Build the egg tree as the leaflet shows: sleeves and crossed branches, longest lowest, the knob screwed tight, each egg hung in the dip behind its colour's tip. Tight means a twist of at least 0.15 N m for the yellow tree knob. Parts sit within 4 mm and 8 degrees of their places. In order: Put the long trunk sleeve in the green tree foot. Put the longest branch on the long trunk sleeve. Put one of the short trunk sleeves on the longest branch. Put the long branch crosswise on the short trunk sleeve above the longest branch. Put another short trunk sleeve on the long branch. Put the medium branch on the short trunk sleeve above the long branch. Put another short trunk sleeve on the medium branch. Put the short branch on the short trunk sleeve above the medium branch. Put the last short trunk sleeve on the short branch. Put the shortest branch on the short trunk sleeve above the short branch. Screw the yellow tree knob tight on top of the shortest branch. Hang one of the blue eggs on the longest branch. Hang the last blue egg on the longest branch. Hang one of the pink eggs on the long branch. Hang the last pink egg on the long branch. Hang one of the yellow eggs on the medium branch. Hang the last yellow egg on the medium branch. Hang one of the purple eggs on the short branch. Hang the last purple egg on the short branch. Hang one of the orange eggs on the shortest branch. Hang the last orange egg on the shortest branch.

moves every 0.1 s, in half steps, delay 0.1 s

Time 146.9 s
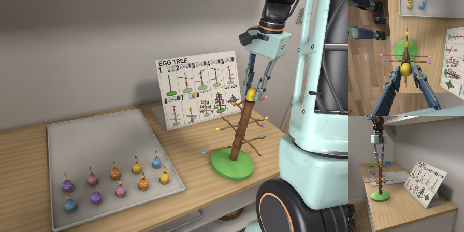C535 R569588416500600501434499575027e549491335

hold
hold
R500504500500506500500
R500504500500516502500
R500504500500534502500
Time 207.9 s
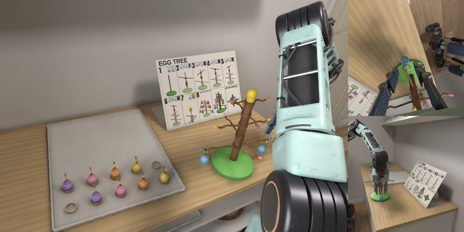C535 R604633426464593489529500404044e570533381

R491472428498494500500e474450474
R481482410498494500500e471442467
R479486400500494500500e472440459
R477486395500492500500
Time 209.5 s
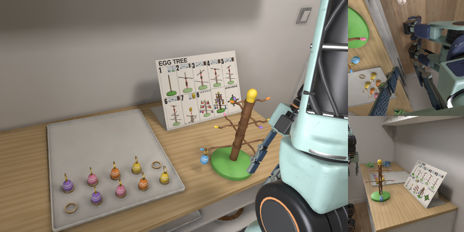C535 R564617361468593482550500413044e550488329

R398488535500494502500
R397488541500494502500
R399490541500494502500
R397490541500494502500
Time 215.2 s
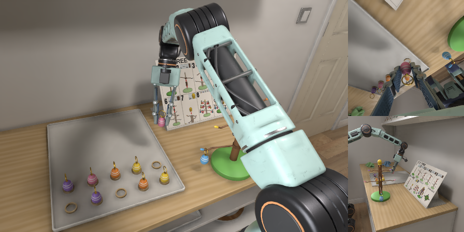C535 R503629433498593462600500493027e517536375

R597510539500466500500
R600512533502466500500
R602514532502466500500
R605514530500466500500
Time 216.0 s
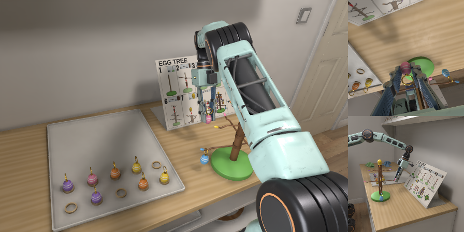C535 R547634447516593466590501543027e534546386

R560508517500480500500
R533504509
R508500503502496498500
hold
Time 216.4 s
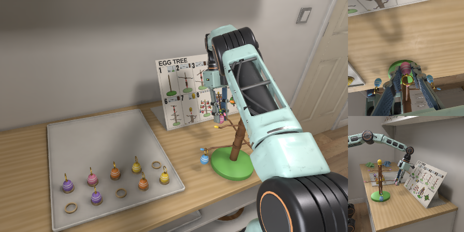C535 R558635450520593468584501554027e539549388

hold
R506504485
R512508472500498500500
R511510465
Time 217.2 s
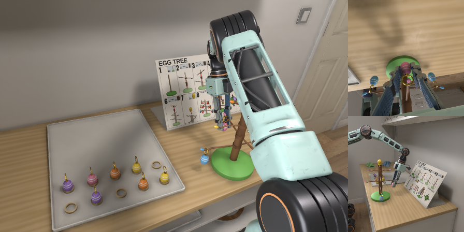C535 R561638442521593469584500555027e536540383

hold
hold
R500502500500500500517
hold
R500500500
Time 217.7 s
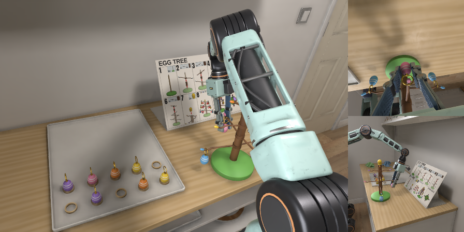C535 R561639441521593469584500555027e536539383

hold
hold
hold
hold
R498498502
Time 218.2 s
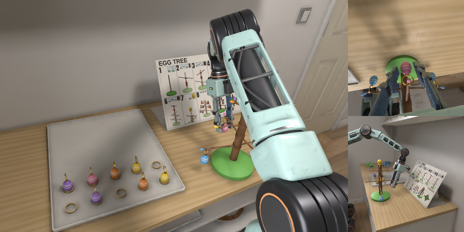C535 R561639441521593469584500555044e536539383

R495486505
R492468511
R485444516500498502500
R477420521502492502500
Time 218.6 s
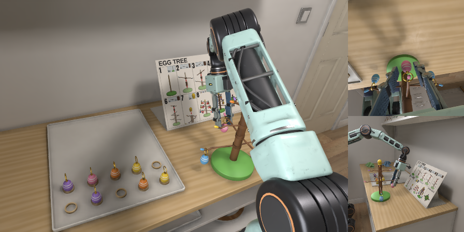C535 R559634443521593469583500555044e536539383

R470414514505484505500
R462424498509476507500
R459438488511470510500
R456446483512466512500
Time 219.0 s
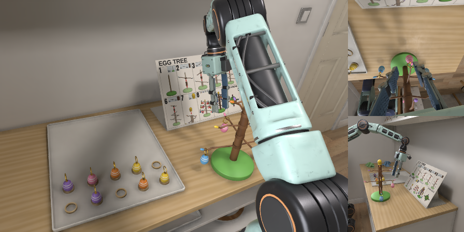C535 R554619445520595475577500564044e535529378

R457454479510466512500
R457460479510466512500
R455468479508466513500
R455472477508466515500
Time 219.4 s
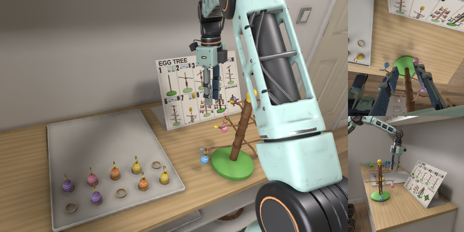C535 R543607440516598490555499583044e533513365

R451478478506466515500
R449482476506466515500
R451490476506466517500e507472465
R451494476504466517500
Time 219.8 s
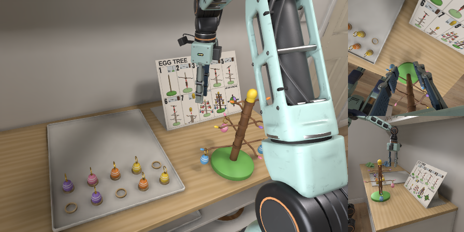C535 R532603435506600498532500595044e535504356

R447500476502466516500
R447506474501466518500
R447510474501466518500
R445516474499466518500
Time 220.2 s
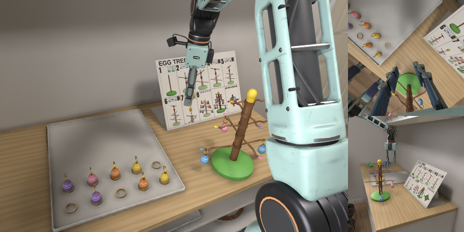C535 R521604430494600500506500600044e537500350

R444522471497466518500
R444528471497466518500
R444528471498468516500
R444530471496468516500
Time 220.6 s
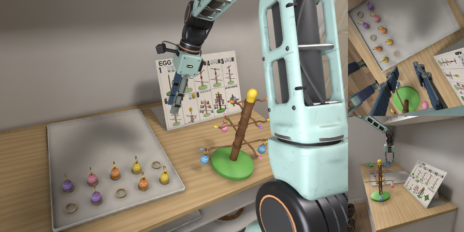C535 R510608425483598497483500599044e539500351

R442532469493466517500
R444532471493466517500
R444530471493466517500
R442530469491466517500
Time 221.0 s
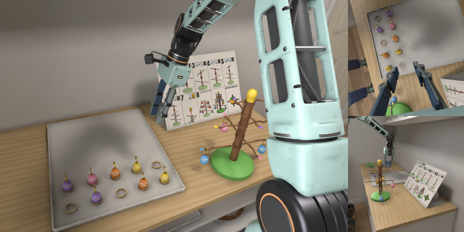C535 R496616418473595486455500589044e539503356

R444530471492466515500
R444530471490466515500
R444530469488466512500
R444530469488466512500
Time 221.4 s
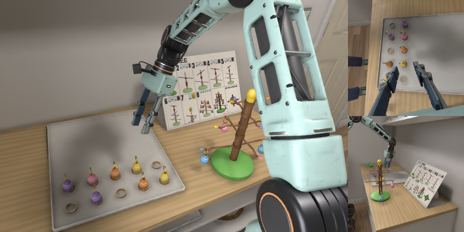C535 R483622411468590471434501575044e537511364

R444530469488466512500e470550536
R444532469488466512500
R442532469486466510500
R444530469487468508500
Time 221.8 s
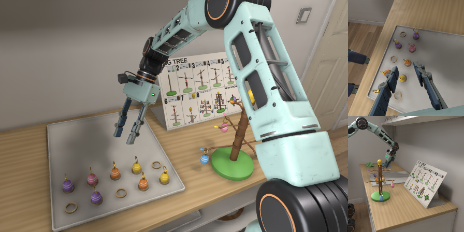C535 R471629405471584455416500555044e531522372

R446530472485468508500
R446532470485466508500
R446532472485466508500
R446530472485468506500
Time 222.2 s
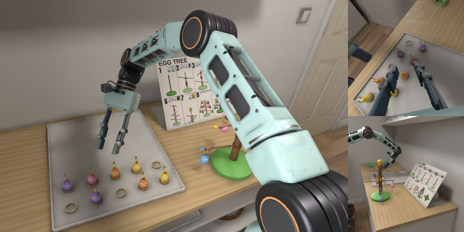C535 R459636398480577439405500531044e521539379

R451528474485472504500
R461524478488476502500
R476514486494484501500
R489506494
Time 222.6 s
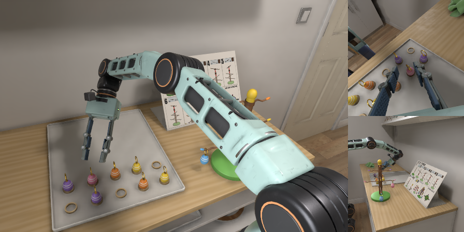C535 R449641394491570429401500513044e508562379

hold
hold
R501524494
R500548488
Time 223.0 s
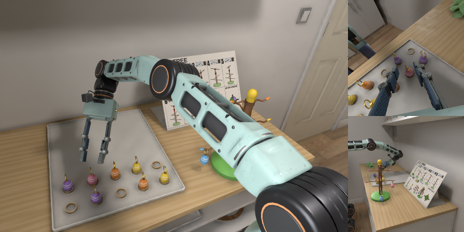C535 R448642393493570429400500510044e506566379

R498560484498502500500
R498560484
R498550488
R499536492
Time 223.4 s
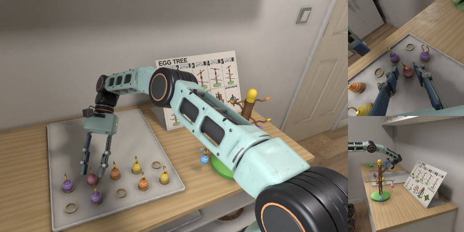C535 R448655389493569428401500510044e506571379

R499520496
R500506498
hold
hold
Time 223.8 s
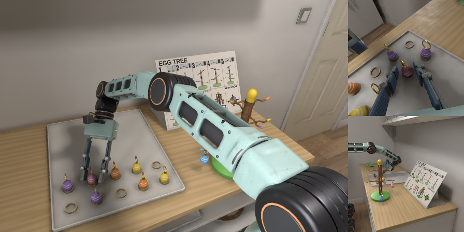C535 R448658388493569428401500511044e505574379

R500500500500500500473
hold
hold
hold
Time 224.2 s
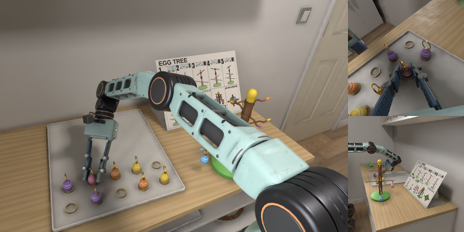C535 R448658388493569428401500511029e506573379

hold
hold
hold
hold
R500470500
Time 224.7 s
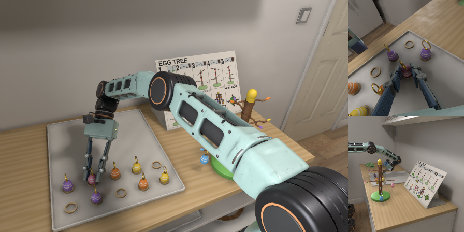C535 R448658388493569428401500511027e506573379

R505442497500502500500
R516438490502506500500
R529452480500510500500
R540464474500514500500e546402501
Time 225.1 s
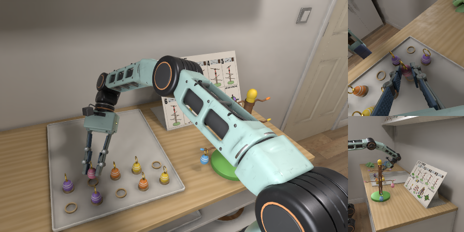C535 R449649387491570429401500513027e509561379

R549474469500518500500e551408498
R556478464498520500500e557414495
R561478461498522500500
R567476458500524500500
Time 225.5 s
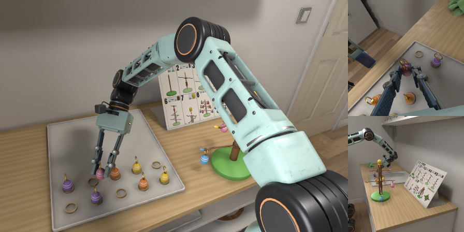C535 R459643380481569431403500526027e520541379

R574474452500526500500
R580474453498528500500
R588472455498530500500
R593472459498532498500
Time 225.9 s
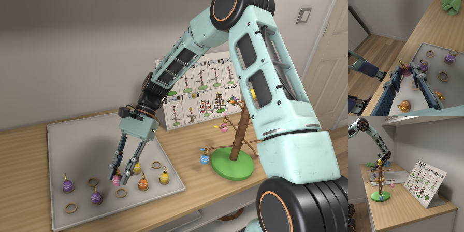C535 R475638370467570436411499545027e537522374

R596474464498532498500
R599478473498532500500e568448450
R602480481498534500500
R603480489498532500500
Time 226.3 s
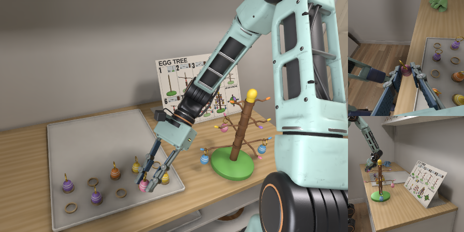C535 R496632363452570447425499567027e554508363

R606482496498532500500
R605486504498532500500
R603488512498532500500
R604490520498530500500
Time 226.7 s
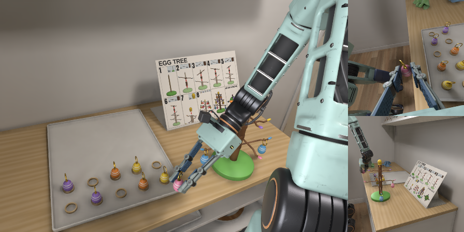C535 R519628361439569461445499584027e568500352

R606492524498530500500
R603494528500530498500
R605494530500532498500
R603494530500530500500
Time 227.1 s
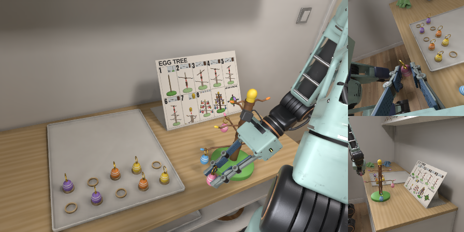C535 R539626365432569474464500593027e578499345

R605494530498530500500
R603494530498532500500
R603494528500532500500e533510493
R603494528500532498500
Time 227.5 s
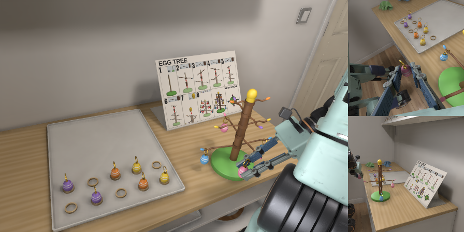C535 R562625371429569490487500599027e587501342

R599496529500530498500
R581504528500528500500
R553514524500524500500
R517530521500516500500
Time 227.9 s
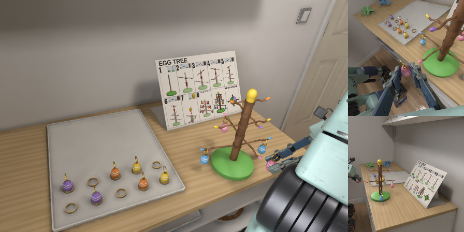C535 R585624377428569509513500599027e594504341

R487542518500510498500
R467544515
R462538510
R475522504
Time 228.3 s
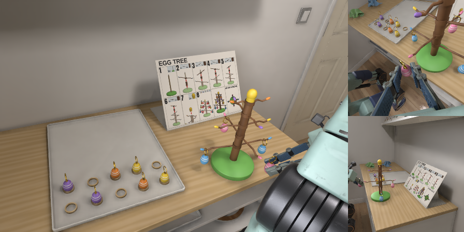C535 R585632381430569515521500598027e598508344

hold
R500500500
hold
R500502502
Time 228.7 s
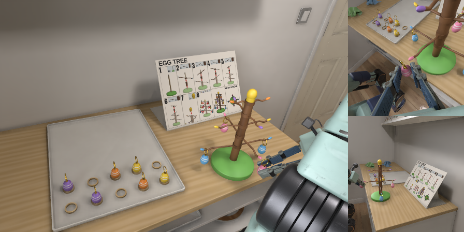C535 R582635382430570515521500598027e598509346

R494506515500502500500
R489510531500504500500
R486514538500504500500
R488514537
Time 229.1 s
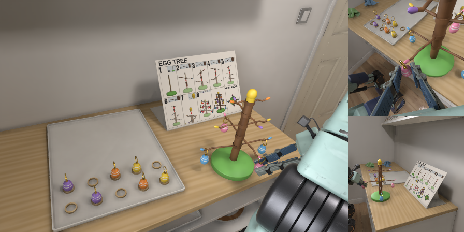C535 R580636386430570516523501597027e598510347

R492514529
R493514519
R499508510
hold
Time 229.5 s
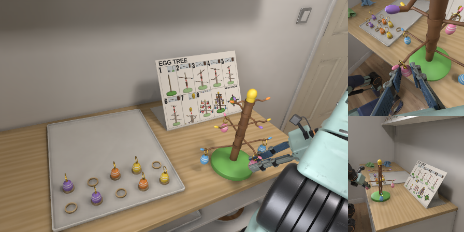C535 R579639392430570516523500597027e599513351

hold
hold
R500500498500500500517
hold
hold
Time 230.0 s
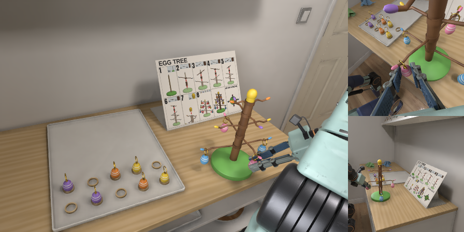C535 R579639392430570517523500597028e599513351

hold
hold
hold
R502498500
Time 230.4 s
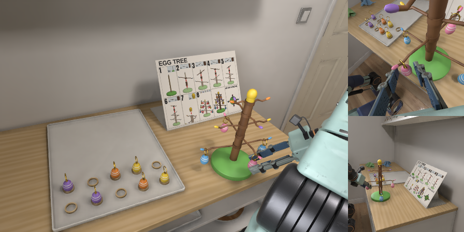C535 R579639392430570517523500597044e599513351

hold
R510490498
R525476494
R542458490
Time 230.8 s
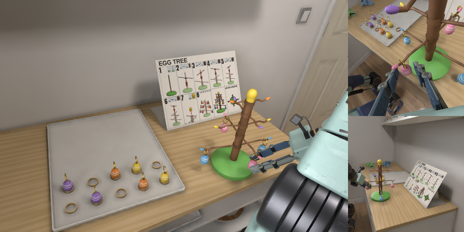C535 R580638392430570517523500597044e599513350

R557440486
R553434482500498500500
R532438478500494500500
R495450477498492498500
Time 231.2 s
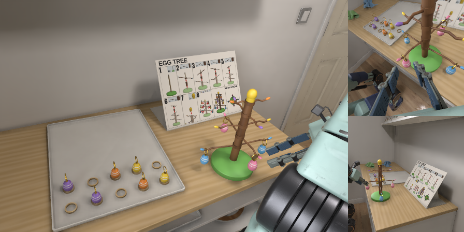C535 R590627388431570517523500597044e597508344

R459466476498490498500
R427480475498486498500
R407490476498484498500
R394496476500484498500
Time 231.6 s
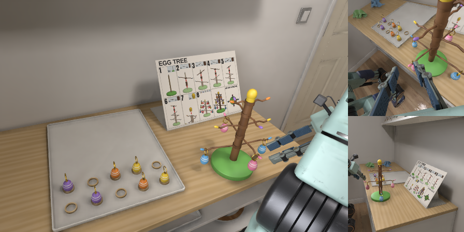C535 R585619384431571512518500598044e590501339

R393498474501484496500
R395496474499484496500
R392496476499484496500
R392500478500484498500
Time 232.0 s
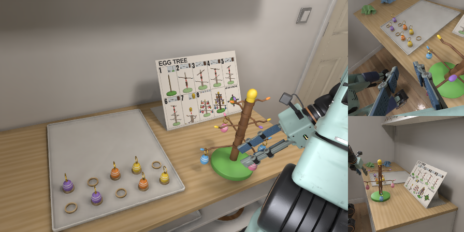C535 R560618378432574503504500600044e578494336

R394502482500484498500
R392506490501484496500
R391512500501482496500
R395518510501482496500
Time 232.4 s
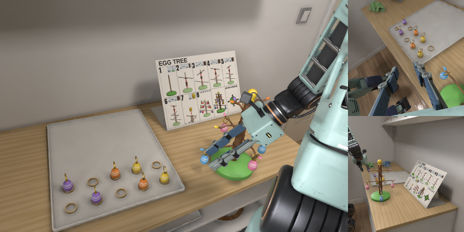C535 R539618375434575496494500600044e569491334

R400524521501482496500
R400530533502484498500
R407536543502484498500
R413540552503484496500
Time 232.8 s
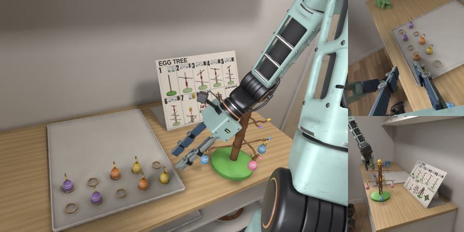C535 R513624379439578486478500598044e563495344

R420544561503484496500e458550577
R427548568503486496500
R434550573503486496500
R445546567502488498500
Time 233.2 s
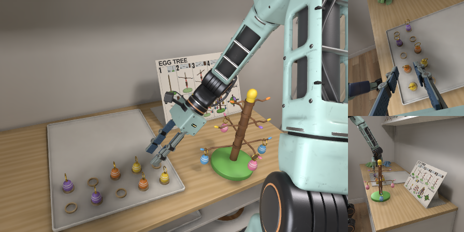C535 R495633391443580478466501594044e554506361

R457538554504490499500
R474524537
R489510517
R499502504
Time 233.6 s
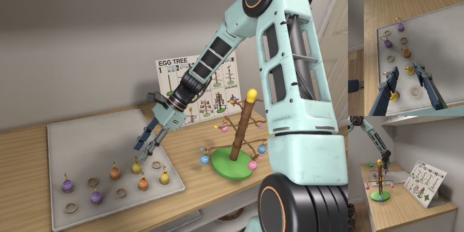C535 R486641403447581475458500591044e547516371

R502500502500500500500
hold
R500500500
R498512498
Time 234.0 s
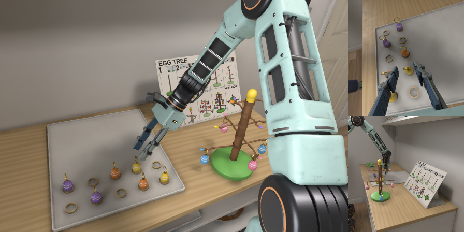C535 R486641403447581475458500591044e547517371

R494534497
R492552499500502500500
R490560497
R492556497
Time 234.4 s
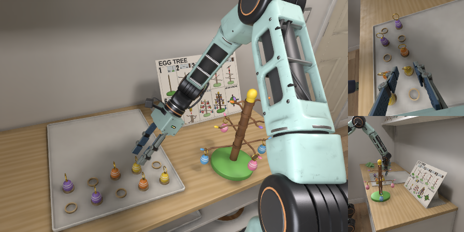C535 R484648403447581475458501591044e547521375

R494544497
R496528497
R498512500
hold
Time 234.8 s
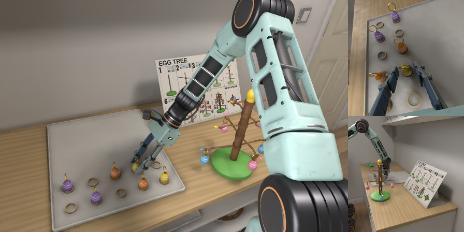C535 R483658402447581475459501591044e546528379

hold
hold
R500500500500500500473
hold
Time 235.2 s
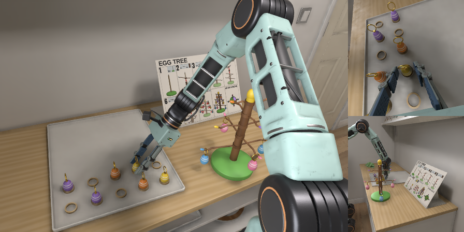C535 R483658402447581475459500591044e546528379

hold
hold
hold
hold
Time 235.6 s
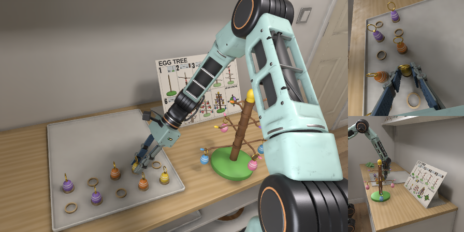C535 R483658402446581475459500591028e546528379

hold
hold
R500468500e494474483
R502434500e495450467
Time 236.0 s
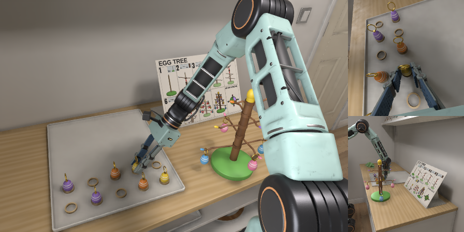C535 R483658402446581475459500591027e546528379

R506410503e499436455
R509400507500500500500e504436450
R523398520
R538406530
